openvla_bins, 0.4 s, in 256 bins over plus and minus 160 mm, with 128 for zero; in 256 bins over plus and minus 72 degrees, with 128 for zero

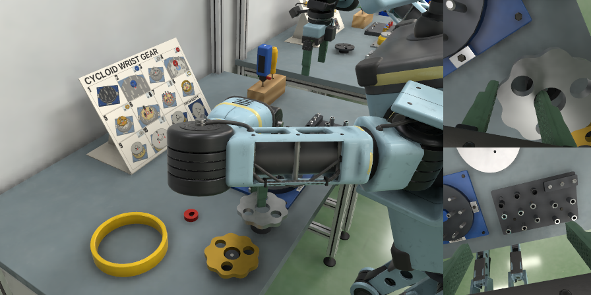R 265 -239 1141, 0 84 54, 54 -46 70, 110. L 88 116 966, 1 84 54, 21 53 -82, 44. Base. Camera 688, 0 -84 -54

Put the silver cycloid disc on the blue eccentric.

128 128 128 128 128 128 255 131 105 124 128 131 130 79 128 128 128
